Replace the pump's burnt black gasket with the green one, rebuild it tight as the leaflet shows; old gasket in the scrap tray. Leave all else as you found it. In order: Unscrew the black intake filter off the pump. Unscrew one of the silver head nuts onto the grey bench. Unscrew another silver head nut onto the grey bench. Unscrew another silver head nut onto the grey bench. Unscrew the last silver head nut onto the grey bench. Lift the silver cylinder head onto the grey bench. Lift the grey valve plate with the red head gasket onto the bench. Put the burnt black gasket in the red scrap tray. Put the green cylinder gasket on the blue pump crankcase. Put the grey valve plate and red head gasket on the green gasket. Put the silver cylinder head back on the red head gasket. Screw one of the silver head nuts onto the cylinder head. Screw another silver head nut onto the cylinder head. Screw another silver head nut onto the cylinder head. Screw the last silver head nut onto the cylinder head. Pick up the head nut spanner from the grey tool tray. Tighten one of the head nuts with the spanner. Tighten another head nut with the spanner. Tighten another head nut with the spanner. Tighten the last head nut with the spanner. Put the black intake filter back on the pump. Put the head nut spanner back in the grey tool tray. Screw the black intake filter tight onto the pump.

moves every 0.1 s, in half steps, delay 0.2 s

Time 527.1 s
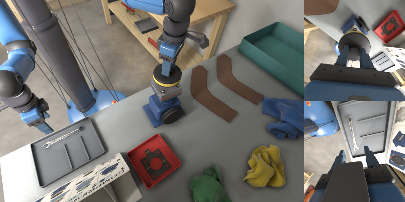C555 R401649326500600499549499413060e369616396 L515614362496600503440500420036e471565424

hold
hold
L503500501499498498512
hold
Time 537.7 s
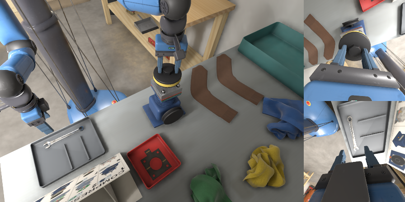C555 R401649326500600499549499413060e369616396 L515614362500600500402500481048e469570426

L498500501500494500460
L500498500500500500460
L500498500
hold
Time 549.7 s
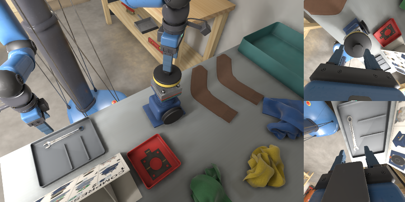C555 R401649326500600499549499413060e369616396 L518608367501600500478500402063e471572429

L537508560496410498500
L536508558493410497505
L536508558492408498500
L536508558492410498500
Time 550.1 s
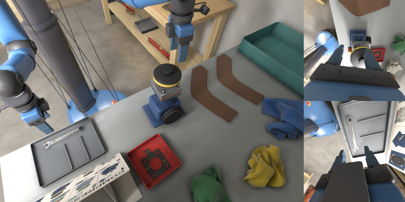C555 R401649326500600499549499413060e369616396 L526609380504600497546495411068e473579437

L536508558492410498500
L536508558493410500505
L536508558492410503500
L537508560493410504500
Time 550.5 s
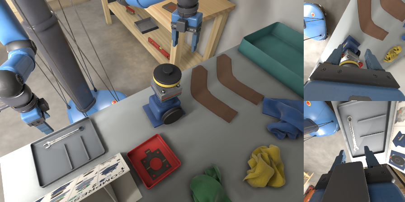C555 R401649326500600499549499413060e369616396 L534611393508599494592490463073e474585445

L537506560493410504500
L534508559493410504505
L534508559493410504500
L534508559493410504500
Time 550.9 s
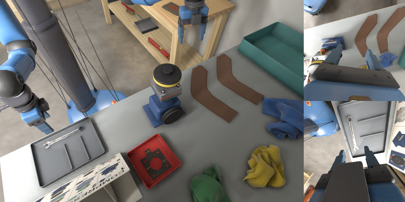C555 R401649326500600499549499413060e369616396 L542613407509599495595493531078e477587452

L536508558492410505500
L533506555492418503500
L519502533496450501500
L505500511497482499503
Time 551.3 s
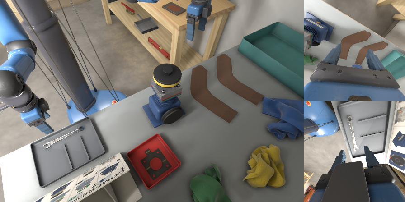C555 R401649326500600499549499413060e369616396 L550615419509599495554499584078e480588458

L500500500500498500500
hold
hold
hold
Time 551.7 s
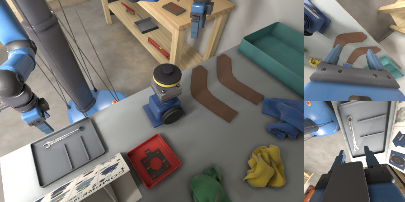C555 R401649326500600499549499413060e369616396 L551615421509599495548500588081e481588459

hold
hold
hold
hold
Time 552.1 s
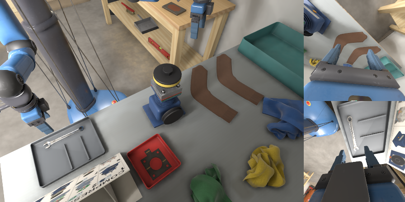C555 R401649326500600499549499413060e369616396 L551615421509599495548500588081e481588459

hold
hold
hold
hold
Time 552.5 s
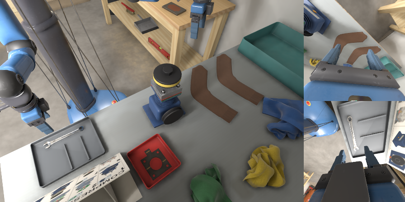C555 R401649326500600499549499413060e369616396 L551615421509599495548500588081e481588459

hold
hold
hold
hold
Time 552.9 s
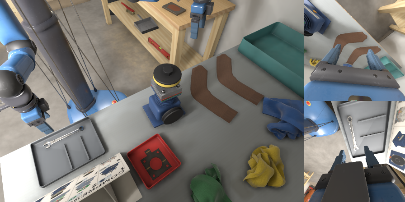C555 R401649326500600499549499413060e369616396 L551615421509599495548500588081e481588459

done
